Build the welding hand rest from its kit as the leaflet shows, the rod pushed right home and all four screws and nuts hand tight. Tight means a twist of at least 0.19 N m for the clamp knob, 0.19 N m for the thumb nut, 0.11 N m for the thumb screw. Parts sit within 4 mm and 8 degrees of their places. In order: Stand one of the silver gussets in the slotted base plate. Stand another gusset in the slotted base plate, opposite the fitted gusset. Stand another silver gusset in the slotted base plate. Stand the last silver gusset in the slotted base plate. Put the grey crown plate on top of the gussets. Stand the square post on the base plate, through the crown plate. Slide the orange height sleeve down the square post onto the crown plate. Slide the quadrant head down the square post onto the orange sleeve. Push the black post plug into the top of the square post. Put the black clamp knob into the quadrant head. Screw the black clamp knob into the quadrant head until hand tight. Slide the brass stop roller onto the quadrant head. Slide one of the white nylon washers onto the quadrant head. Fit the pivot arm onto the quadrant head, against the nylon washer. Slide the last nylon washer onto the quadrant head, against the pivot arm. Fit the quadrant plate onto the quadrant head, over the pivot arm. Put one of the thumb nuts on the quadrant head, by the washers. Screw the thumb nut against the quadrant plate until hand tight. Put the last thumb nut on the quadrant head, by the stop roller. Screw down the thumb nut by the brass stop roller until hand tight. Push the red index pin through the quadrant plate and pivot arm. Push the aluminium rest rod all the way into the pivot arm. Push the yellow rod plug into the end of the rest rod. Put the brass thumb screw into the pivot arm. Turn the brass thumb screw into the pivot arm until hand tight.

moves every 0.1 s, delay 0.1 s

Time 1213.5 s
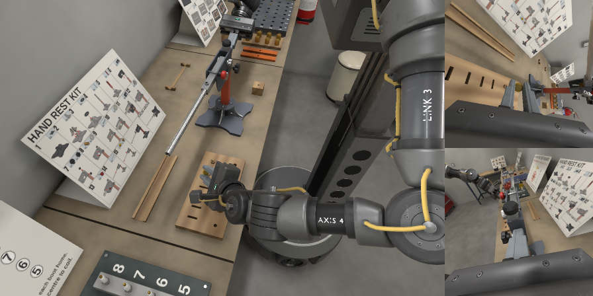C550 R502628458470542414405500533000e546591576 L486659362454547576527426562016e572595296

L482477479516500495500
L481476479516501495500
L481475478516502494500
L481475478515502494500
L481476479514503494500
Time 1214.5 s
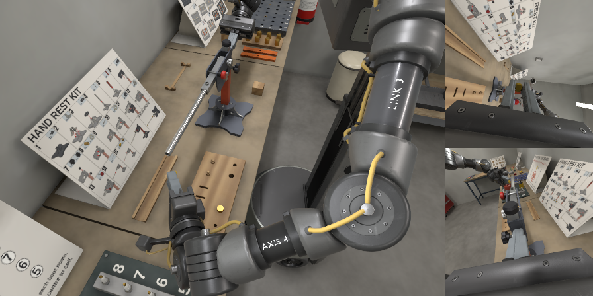C550 R502628458470542414405500533000e546591576 L468636343466510594511402515016e545588298

L489487503510508493500
L490489506509508493500
L493491507507508494500
L496495505504506496500
hold
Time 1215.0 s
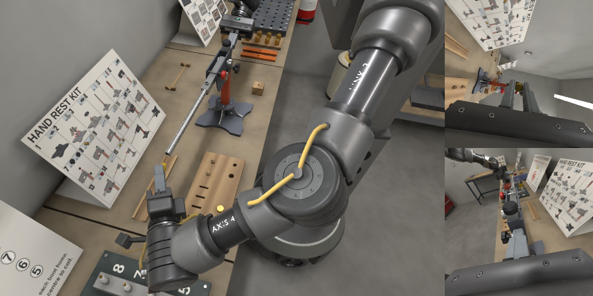C550 R502628458470542414405500533000e546591576 L463630344480498598500400498016e527583304

hold
hold
hold
hold
hold
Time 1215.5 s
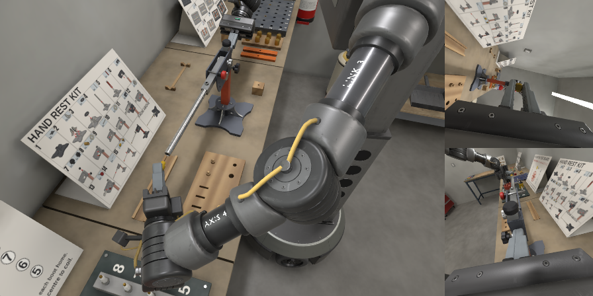C550 R502628458470542414405500533000e546591576 L463630345482497598499400497016e525582305

L500500503
L501500506
L502499508
L502499508
L501499507
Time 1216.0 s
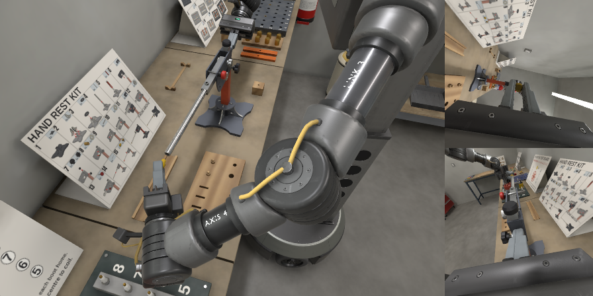C550 R502628458470542414405500533000e546591576 L463630346482497598499400497016e526583305

L501500506
L501500504
hold
hold
hold
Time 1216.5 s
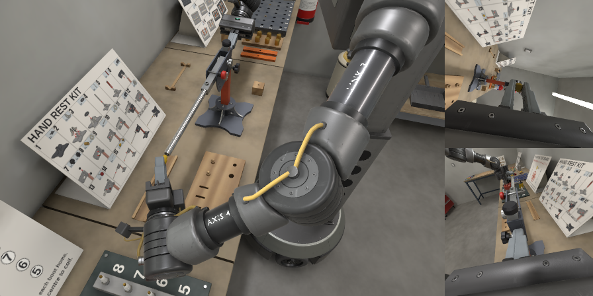C550 R502628458470542414405500533000e546591576 L464630349482497598499400497016e527584304

hold
R500500499 L501499501
L501499502
R500499499 L501500502
L501500502
L502500503
L502500503
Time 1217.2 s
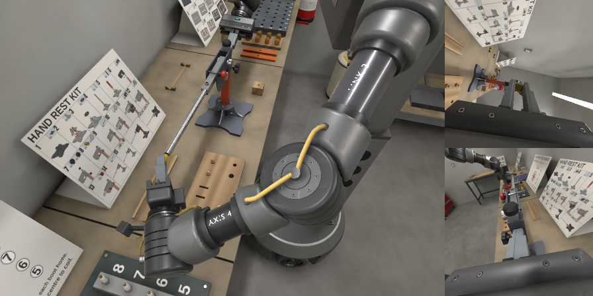C550 R502628457470542414405500533000e546591575 L464630350482497598499400497016e527584304

R500500500 L501500503
L501500503
hold
L501499502
L501499502
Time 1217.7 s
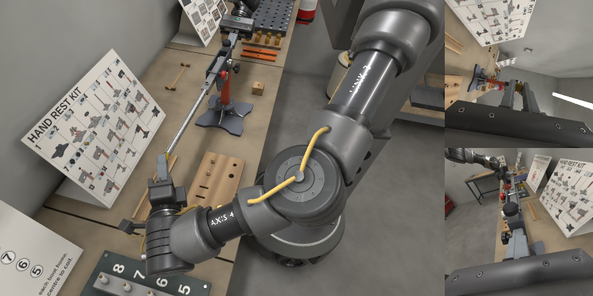C550 R502628457470542414405500533000e546591575 L464630351482497598499400497016e528585304

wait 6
L501500502
R500500499
L501499503
L501499503
hold
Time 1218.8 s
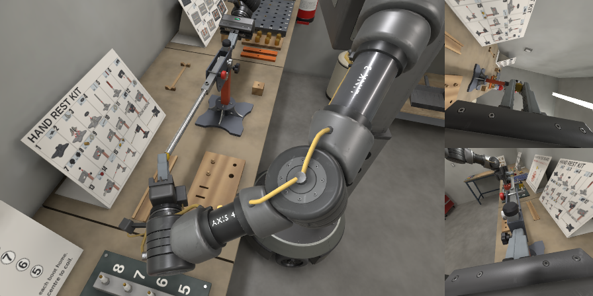C550 R502628457470542414405500533000e546591575 L465630351482497598499400497016e529585304

L501500503501500500500
L501500504
hold
L501499504
R499500498 L501499505
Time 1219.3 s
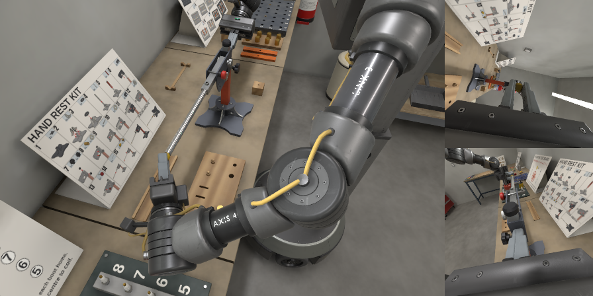C550 R502628457470542414405500533000e546591576 L465630351481497598498400496016e530585304

hold
L500500504
hold
hold
hold
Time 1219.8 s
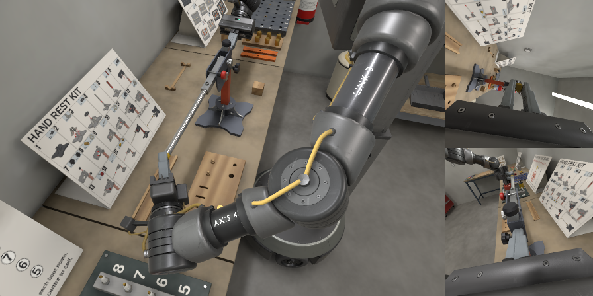C550 R502628457470542414405500533000e546591575 L465630352481496598499400496016e530586304

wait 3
L501500503
hold
R499500497 L501500504
L501500504
L502500504
R499500496 L501500505
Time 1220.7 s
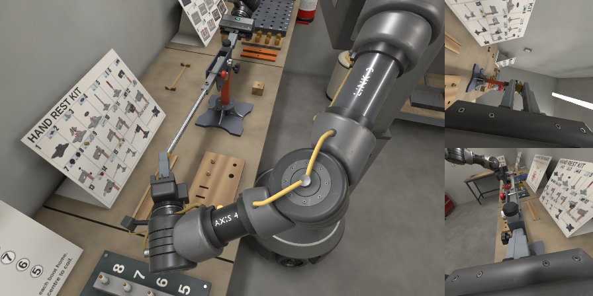C550 R502628457470542414405500533000e546591575 L465630352481497598499400496016e530586304

hold
R499500495 L501500506
L501500506
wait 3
L501500507
R498500494
L501500508
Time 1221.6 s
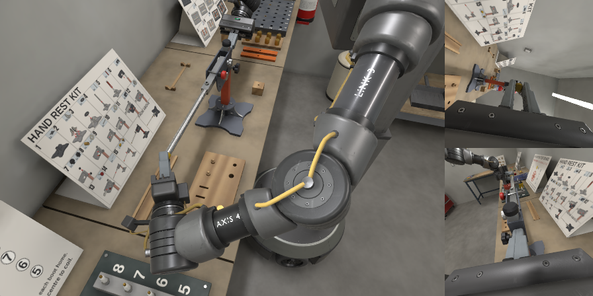C550 R502628457470542414405500533000e546591575 L465630353481497598499400496016e531586303

hold
hold
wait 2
R499500495 L501500506
R500500496 L501500504
R500500497 L500500503
